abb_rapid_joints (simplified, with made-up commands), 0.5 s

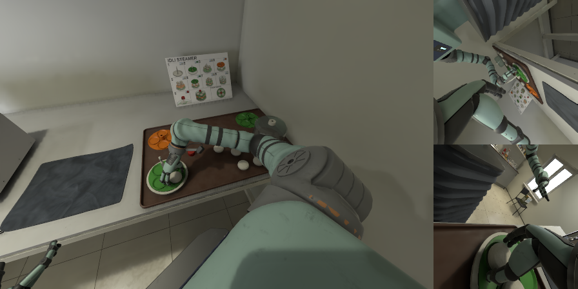R joints 33 44 -34 103 114 -96 -25, 385 -145 1034, 1 0 -100, -16 99 0, 59, tips 13 3 105, 18 75 105, 3 74 105. L joints -8 74 -16 127 -37 26 0, 369 224 1140, 90 -38 -21, 39 92 0, 81, tips 13 10 103, 18 -89 104, 3 -90 105. Torso joints 418. Base. Head -44 47. Camera 52 -54 1550, 49 -47 -73, -69 -72 0
T_ROB_R: MoveAbsJ [32.7,43.6,-33.8,103.2,113.9,-95.9,-25.5], v10, fine, tool0;
T_ROB_R: g_MoveTo 59.4;
T_ROB_R: Set_thumb [13.0,2.6,104.6];
T_ROB_R: Set_index [18.1,74.7,105.3];
T_ROB_R: Set_middle [3.1,74.4,105.0];
T_ROB_L: MoveAbsJ [-8.1,74.5,-15.8,126.7,-36.6,26.5,0.0], v10, fine, tool0;
T_ROB_L: g_MoveTo 80.6;
T_ROB_L: Set_thumb [12.7,10.4,103.3];
T_ROB_L: Set_index [17.8,-89.1,104.2];
T_ROB_L: Set_middle [3.4,-89.6,105.2];
Set_torso [417.7];
Set_base [0.0,0.0,0.0];
Set_head [-43.7,46.7];

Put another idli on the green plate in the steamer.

T_ROB_R: MoveAbsJ [34.8,45.8,-33.6,104.9,116.9,-96.7,-23.2], v30, fine, tool0;
T_ROB_R: g_MoveTo 59.6;
T_ROB_R: Set_thumb [13.0,3.4,104.6];
T_ROB_R: Set_index [18.1,75.7,105.2];
T_ROB_R: Set_middle [3.2,75.5,105.0];
T_ROB_L: MoveAbsJ [-8.1,74.5,-15.7,126.7,-36.6,26.5,0.0], v10, fine, tool0;
T_ROB_L: Set_thumb [12.7,10.3,103.3];
T_ROB_L: Set_index [17.8,-89.0,104.3];
T_ROB_L: Set_middle [3.4,-89.5,105.3];
